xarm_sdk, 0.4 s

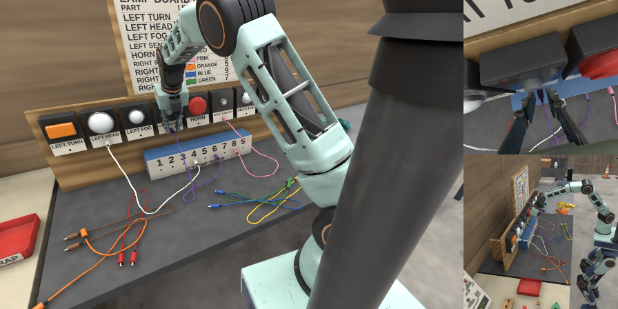R 668 218 199, 43 6 -90, 14 -99 0, 28. Base. Camera -158 268 558, 81 -28 -52, -33 -94 -1
arm.set_servo_cartesian([667.9, 217.9, 199.5, -179.9, -25.4, 8.1])
arm.set_gripper_position(171)
base.move(0.0, 0.0, 0.0)

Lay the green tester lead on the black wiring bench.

arm.set_servo_cartesian([644.0, 215.2, 227.5, -179.9, -25.1, 8.5])
